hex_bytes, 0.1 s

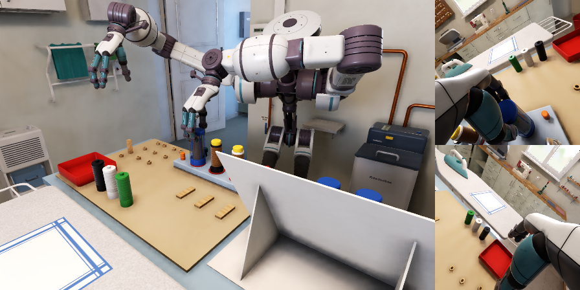R -380 150 1002, 0 100 0, -38 0 -92, 119, tips 21 -13 152, 30 130 154, 6 130 154. L -80 322 885, -1 100 1, 47 0 89, 47, tips 20 -23 153, 30 -91 154, 5 -89 154. Base. Camera 479, -1 38 92, 100 2 0

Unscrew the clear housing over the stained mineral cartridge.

8008008008008008000008008008008008008008008008007FF8008057FD7FC674BAB800800800800800800800800800800800800
